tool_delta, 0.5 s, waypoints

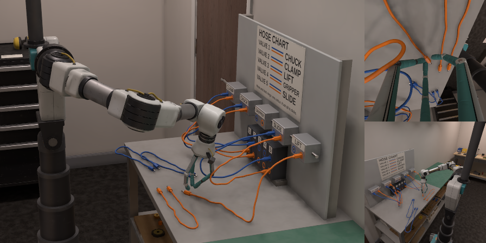R 46 976 1987, -21 96 18, -95 -24 18, 14, tips 0 -7 200, 23 13 200, -5 4 199. Base. Camera 1025, 0 34 94, 100 -1 0

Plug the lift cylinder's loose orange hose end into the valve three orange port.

R499483538499501494499t500501499i500500500m500499500 B500500500
